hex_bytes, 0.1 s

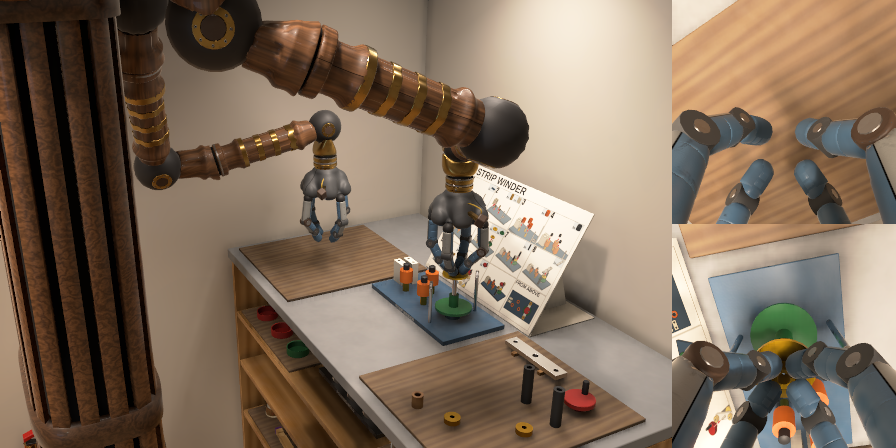R 261 686 1497, 1 100 -3, -87 2 49, 13, tips 0 -16 177, 16 0 177, 0 16 176, -16 0 177. L -31 719 1786, 0 100 0, -75 0 -66, 33, tips 0 26 178, 27 0 179, 0 -26 178, -27 0 179. Base. Camera 826, 0 36 93, 100 1 0

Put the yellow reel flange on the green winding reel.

80A80682D800800800FFF800800800800800800800800800800800800800800800800800800D48800800800800800800800800800800800800800800800
